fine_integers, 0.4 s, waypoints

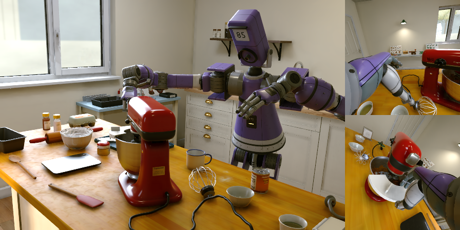R 551 -374 229, 14 8 -99, 84 52 17, 49, tips 15 16 124, 23 80 125, 6 81 125, -10 40 65. L 559 127 317, 32 -54 -78, -94 -7 -34, 96, tips 15 12 123, 21 -105 125, 4 -106 126, -12 -107 122. Base. Camera 1708 510 587, -84 -49 -23, -51 86 3
55117,-37356,22864,14758,26677,2202,4892,1508,1632,12439,2341,7980,12537,614,8067,12514,-1018,4029,6496,55890,12738,31715,19625,-20370,9713,9600,1534,1227,12261,2061,-10454,12460,393,-10611,12550,-1242,-10683,12157,0,0,0

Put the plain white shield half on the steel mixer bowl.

54255,-37149,23538,18822,24292,3323,3847,1508,1932,12439,2340,7230,12539,612,7311,12514,-962,4026,6654,55892,12738,31721,19632,-20372,9713,9600,1520,1310,12241,2057,-10508,12403,397,-10626,12549,-1295,-10719,12158,8,-23,1
